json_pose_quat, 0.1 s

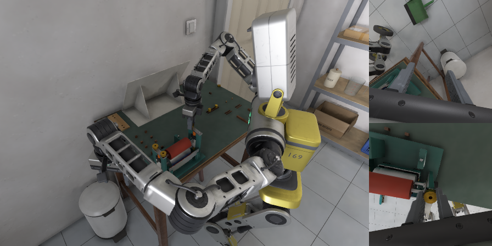R 348 -13 181, 0 0 -100, -7 -100 0, 22. L 480 371 221, 1 0 -100, 98 20 1, 60. Base. Camera 158 684 805, 23 -72 -65, -95 -32 2
{"right": {"position": [0.348, -0.013, 0.181], "rotation": [0.001, 0.999, -0.033, 0.000], "gripper": 0.022}, "left": {"position": [0.480, 0.371, 0.221], "rotation": [0.002, 0.633, 0.775, 0.002], "gripper": 0.060}, "base": [0.000, 0.000, 0.000]}

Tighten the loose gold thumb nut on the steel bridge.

{"right": {"position": [0.348, -0.012, 0.181], "rotation": [0.000, 0.999, -0.036, 0.000], "gripper": 0.036}, "left": {"position": [0.480, 0.372, 0.220]}}
